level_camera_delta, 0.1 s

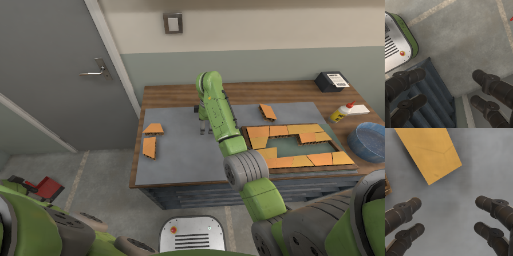R 61 634 442, 1 100 0, 5 0 -100, 65, tips 18 -41 147, 18 40 147, -18 40 146, -18 -40 146. L -533 598 101, 0 100 0, -90 0 44, 56, tips 18 36 146, 18 -36 146, -18 -36 147, -18 37 147. Base. Head -3 56. Camera 716, 0 83 56, 100 0 0

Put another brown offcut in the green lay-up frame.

R436500503500501501501t500500500i500500500m500500500r500500500 L500500500500500500501t500499500i500499500m500500500r500500500 B500500500
